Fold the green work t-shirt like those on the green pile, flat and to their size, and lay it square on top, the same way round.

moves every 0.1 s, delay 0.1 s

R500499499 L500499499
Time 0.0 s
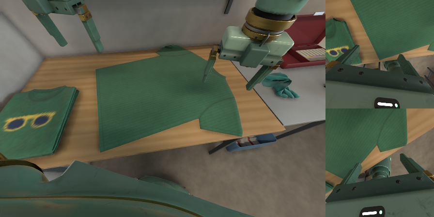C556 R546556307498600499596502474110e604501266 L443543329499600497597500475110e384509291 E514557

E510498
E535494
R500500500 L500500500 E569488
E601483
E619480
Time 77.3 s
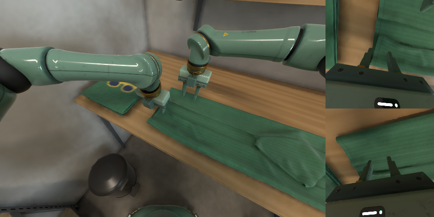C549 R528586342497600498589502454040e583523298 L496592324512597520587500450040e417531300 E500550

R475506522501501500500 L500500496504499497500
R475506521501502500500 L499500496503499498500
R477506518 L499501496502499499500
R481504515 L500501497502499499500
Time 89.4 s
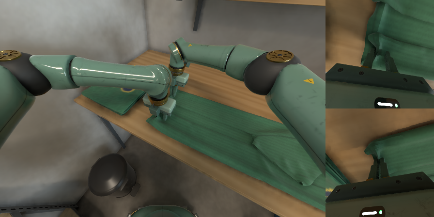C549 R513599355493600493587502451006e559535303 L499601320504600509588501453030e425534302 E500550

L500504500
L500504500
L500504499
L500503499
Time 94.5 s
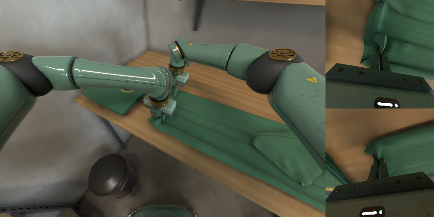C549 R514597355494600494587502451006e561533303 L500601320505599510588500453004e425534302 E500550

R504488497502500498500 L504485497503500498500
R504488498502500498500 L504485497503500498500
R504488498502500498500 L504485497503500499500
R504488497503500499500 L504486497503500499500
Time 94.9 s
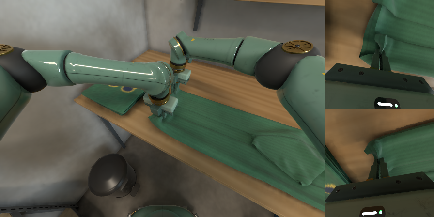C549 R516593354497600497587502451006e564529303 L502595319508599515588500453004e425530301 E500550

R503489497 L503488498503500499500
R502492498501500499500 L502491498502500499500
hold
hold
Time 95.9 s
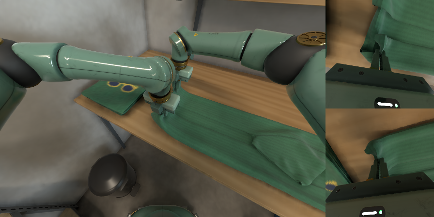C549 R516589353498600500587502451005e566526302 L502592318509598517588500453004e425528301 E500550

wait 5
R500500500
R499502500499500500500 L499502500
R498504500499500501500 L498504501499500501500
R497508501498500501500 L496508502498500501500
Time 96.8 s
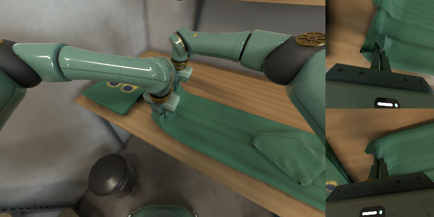C549 R516590353497600499587502451005e565527303 L502593319508598517588501453004e425528301 E500550

R497510501498500501500 L496510501497500501500
R496511501498500501500 L495511501497500501500
R496511502498500502500 L495511501497500502500
R496510502497500502500 L495510501497500502500
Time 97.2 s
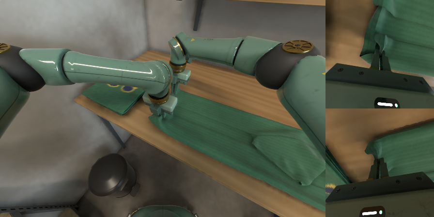C549 R514595354495600496587502451005e562531303 L500597319506599512588500453004e425531302 E500550

R496510502 L496510501497500502500
R496508501498500501500 L496508501497500501500
R498506500 L497506500498500501500
R499503500 L498503500
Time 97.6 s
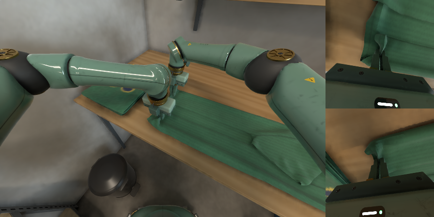C549 R513599355494600492587502451005e559534303 L499601320505600508588500453004e425534302 E500550

hold
hold
hold
hold
L500499500500500500517
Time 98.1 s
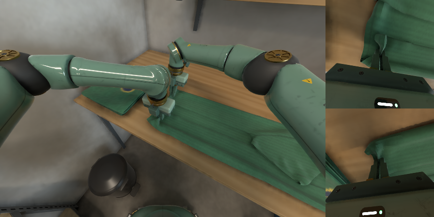C549 R513599355494600493587502451005e558534303 L498601320504600508588500453004e425534302 E500550

hold
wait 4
L499500500
L497500501
L495500502
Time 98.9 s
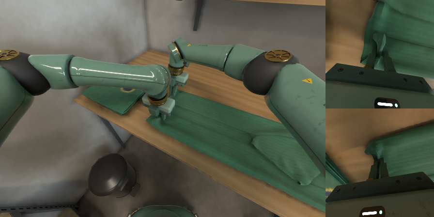C549 R513599355494600493587502451005e558534303 L498601320504600508588500453021e424534302 E500550

L493500503
L490500504
L488500505
L488500506
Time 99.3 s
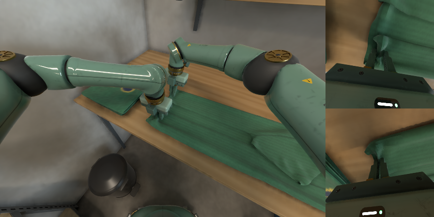C549 R513599355494600493587502451005e558534303 L495601322504600508588500453022e421534301 E500550

L488500506
L488500506
L487500506
L486500507
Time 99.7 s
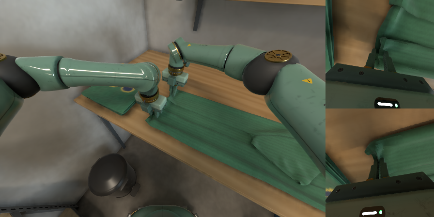C549 R513599355494600493587502451005e558534303 L490601324504600508588500453022e417535300 E500550

L485500507
L485500507
L486499507
L489498506
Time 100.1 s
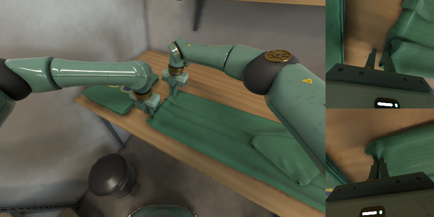C549 R513599355494600493587502451005e558534303 L484602327504600508588500453021e412535298 E500550

L494497503
L498494501
L501489500
L502487499
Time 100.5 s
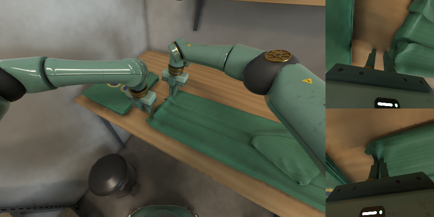C549 R513599355494600493587502451005e558534303 L481600329504600508588500453021e411534298 E500550

L503487498
L504490497
L506494496
L510496495
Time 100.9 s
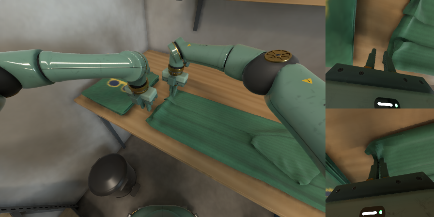C549 R513599355494600493587502451005e558534303 L483595328504600508588500453021e412531298 E500550

L513497494
L516497492
L516498491
L515498492
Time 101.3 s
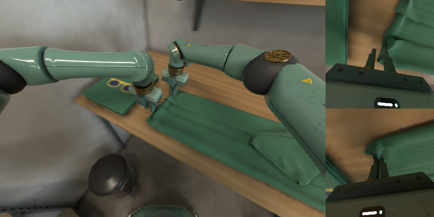C549 R513599355494600493587502451005e558534303 L488594326504600508588500453021e417530300 E500550

L511499494
L507499497
L503500498
hold
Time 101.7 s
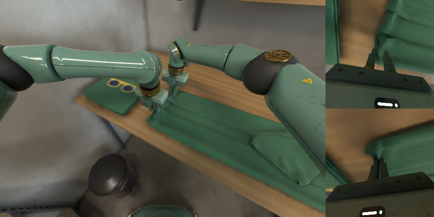C549 R513599355494600493587502451005e558534303 L493594324504600508588500453021e420529300 E500550

hold
hold
R501500499500500500531 L501500499500500500540
R502500498 L503501499499500500500
R504500497 L505503498
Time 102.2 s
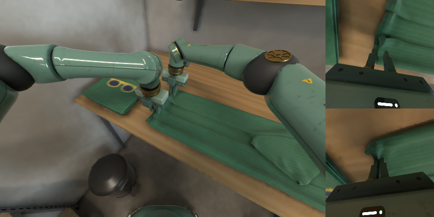C549 R513599355494600493587502451027e559534303 L493594323504600508588500453049e420530300 E500550

R506499497 L507504496498501499500
R507499496 L507504495498501499500
R506499496501500500500 L506505496497500499500
R504499497 L505506497
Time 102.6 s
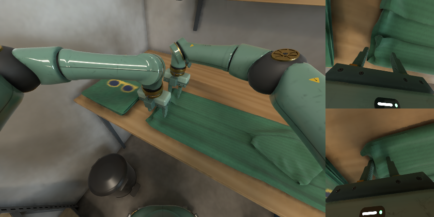C549 R516599354494600493587502451036e563534303 L496596322505600505588498453061e422531301 E500550

R503500498 L505506497498500500500
L503506498498500500500
R501501499 L501507499
R500501500 L500507499
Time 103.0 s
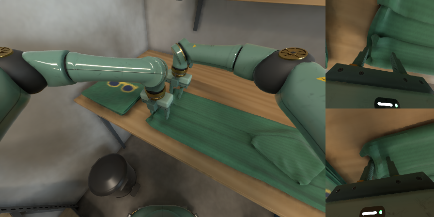C549 R517599353494600494587502451036e564533303 L497599321505600502588496453061e424533301 E500550

R500502500 L501507499
R500503499 L501507499
R500503499 L500507500
R500502499 L500505500
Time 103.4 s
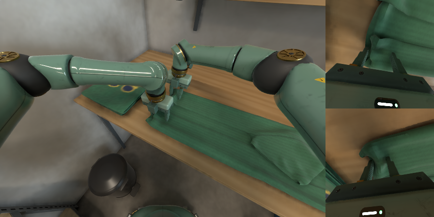C549 R517600353494600493587502451036e564534303 L497602321505600502588496453061e424535302 E500550

R500502499 L500503499
hold
hold
R500501500500500499497 L500502500499500499497
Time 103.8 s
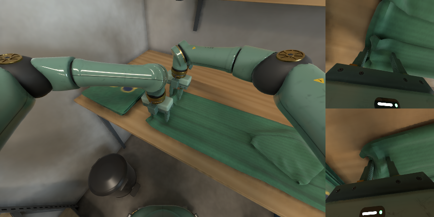C549 R517601353494600494587502451036e564534303 L497603321505600502588496453061e424536302 E500550

L500502500499500498500
R500501500500500500497 L500502500499500498497
hold
R500501500500500500497 L500502499499500499497
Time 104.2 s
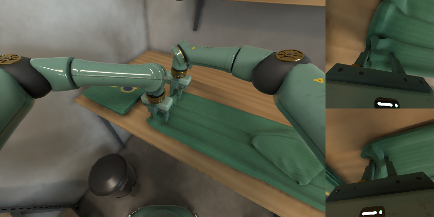C549 R517600354494600494587502451031e564534303 L497603322506600501588495453056e424536302 E500550

hold
R500501500500500500497 L500502499500500499497
hold
R500501500500500500497 L500503499499500499497
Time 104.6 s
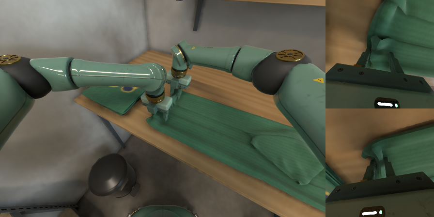C549 R517600354494600494587502451025e564534303 L497603321507600502588495453050e423536302 E500550

hold
R500501500500499500497 L500503499499500499497
hold
R500501500500500500497 L501503499499500499497
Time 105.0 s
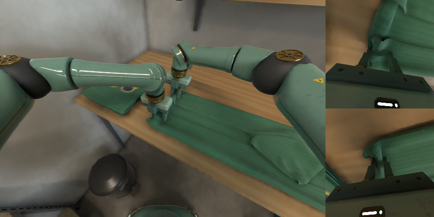C549 R517600354494600494588502452020e564534303 L497603322507600501588494453045e423536302 E500550

hold
R500501500500500500497 L500503499499500499497
hold
R500501500500500500497 L500503499499500498497
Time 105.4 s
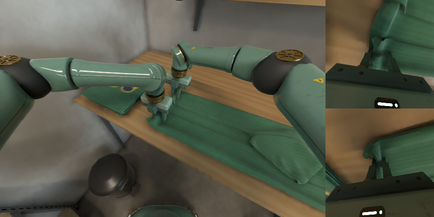C549 R516600354494600494587502451015e564534303 L497603322508600501588494453039e423536302 E500550

hold
R500502500500500500497 L500503499499500498497
R499502500
R498501501 L501503499499500499497
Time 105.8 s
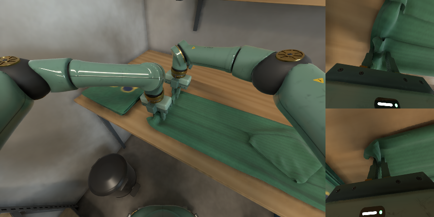C549 R516601354494600494587502451010e564534304 L497603322509600500588492453033e422537301 E500550

hold
R498501501 L501503499499500499497
R498501501 L500503499499500498500
R497502501 L500503499499500498497
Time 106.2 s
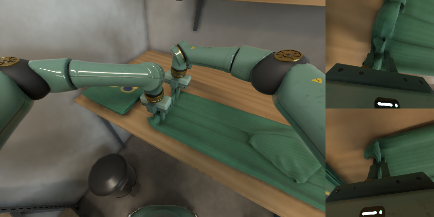C549 R516600354495600494587502451010e563534304 L497603322510600499588491453028e422537301 E500550

L500503499499500498500
R498501501 L501503499499500498497
R498501501 L501503499499500498500
R497501501 L501503499499500498497
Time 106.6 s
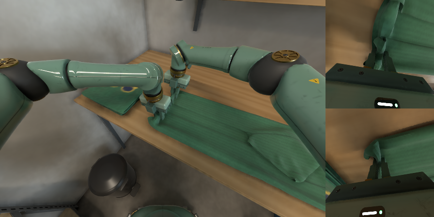C549 R515600354495600494587502451010e562535304 L497603322512599499588489453022e421538301 E500550

L500503499498500498500
R497501500 L500503499499500498497
R497501501
L501503499500500499497
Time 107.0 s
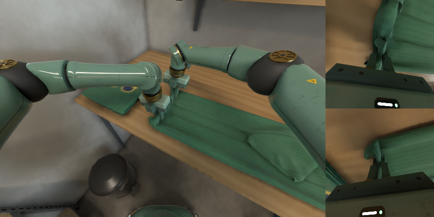C549 R514600355495600494587502451010e560535304 L497603322514599498587487453017e420538301 E500550

R498501501
L501503499499500500497
hold
L500503499500500500497
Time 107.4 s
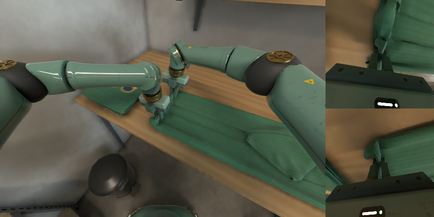C549 R514600355495600494587502451010e560535304 L497603322513599498587487453012e420538301 E500550

hold
hold
hold
R500501500500500500497 L501503499499500499497
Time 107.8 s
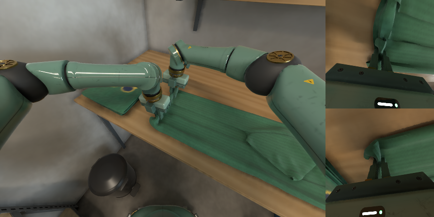C549 R514600355495600494587502451010e560535304 L497603322513599498587487453010e420538301 E500550

R500501500500500500507 L501502499499500499507
R500498499501500500507 L501499499501500500507
R501493499502500500500 L502495498503500501500
R504487498503500500500 L504488497506500502500
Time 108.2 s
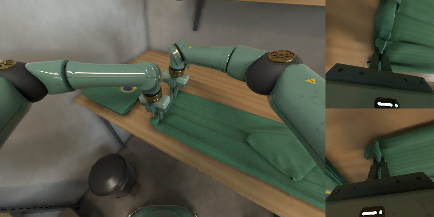C549 R514599355495600495587502451008e561534303 L498602321513599499587488453008e420538301 E500550

R506481496504500499500 L506481496509500502500
R508478495505500499500 L507478495510499502500
R508477495506500499500 L508476495510499502500
R509477495506500500500 L509476495510499503500
